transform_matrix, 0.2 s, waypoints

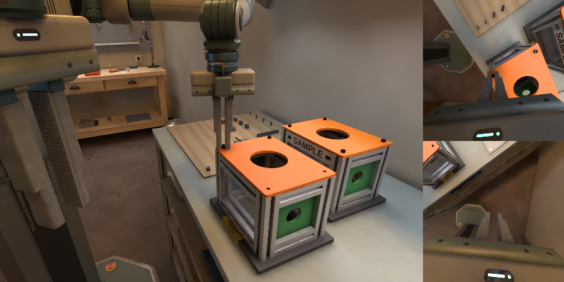R 466 -281 273, 0 0 -100, 0 -100 0, 20. L 527 81 184, 0 0 -100, 95 31 0, 9. Base. Camera 671 -416 422, -30 86 -41, 95 32 -3
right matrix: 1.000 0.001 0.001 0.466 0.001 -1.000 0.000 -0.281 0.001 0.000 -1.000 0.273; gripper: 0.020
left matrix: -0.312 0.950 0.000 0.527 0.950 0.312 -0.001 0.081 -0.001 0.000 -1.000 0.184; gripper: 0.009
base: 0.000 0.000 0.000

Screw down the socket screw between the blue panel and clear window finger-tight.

right matrix: 1.000 0.001 0.000 0.466 0.001 -1.000 0.000 -0.281 0.000 0.000 -1.000 0.273
left matrix: -0.659 0.752 -0.001 0.527 0.752 0.659 0.000 0.081 0.001 -0.001 -1.000 0.185; gripper: 0.024
